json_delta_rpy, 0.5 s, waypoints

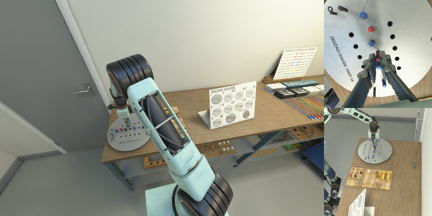R 526 253 63, 0 0 -100, 100 -1 0, 10. Base. Camera 1 119 694, 71 -15 -69, -20 -98 0

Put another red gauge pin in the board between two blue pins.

{"arm": {"position": {"x": -0.2, "y": -0.7, "z": -5.4}, "rotation": {"roll": 0.2, "pitch": -0.3, "yaw": 0.0}, "grip": 0.00}, "base": {"forward": -0.1, "left": 0.0, "turn_left": 0.0}}
